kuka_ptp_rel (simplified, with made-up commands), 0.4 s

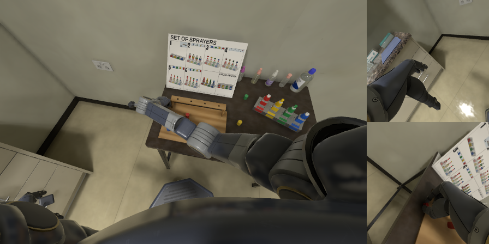R joints -30 44 -17 30 -29 -69 73, 571 -4 16, -8 -18 -98, 91 -41 0, 0, tips 15 37 124, 16 58 126, 6 43 72, -10 40 63, -21 39 57. L joints 49 -22 32 130 32 -79 -32, 179 431 164, 0 0 -100, -77 -64 0, 96, tips 15 12 123, 21 -106 124, 4 -106 125, -13 -107 122, -28 -104 102. Torso joints 651. Base. Camera 95 -13 743, 46 -10 -88, -21 -98 0

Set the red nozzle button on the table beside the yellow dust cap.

R: PTP_REL {A1 1.55, A2 -1.64, A3 0.61, A4 12.92, A5 0.76, A6 -9.19, A7 -6.53}
R: SET_thumb({thumb_x 0.2, thumb_y -5.6, thumb_z 2.5})
R: SET_index({index_x -1.0, index_y 6.2, index_z 3.3})
R: SET_middle({middle_x 0.1, middle_y 0.2, middle_z -4.3})
R: SET_ring({ring_x 0.1, ring_y -0.2, ring_z -4.2})
R: SET_little({little_x 0.5, little_y 0.1, little_z -2.3})
L: PTP_REL {A1 0.05, A2 -0.09, A3 0.04, A4 0.03, A5 0.11, A6 0.04, A7 -0.07}
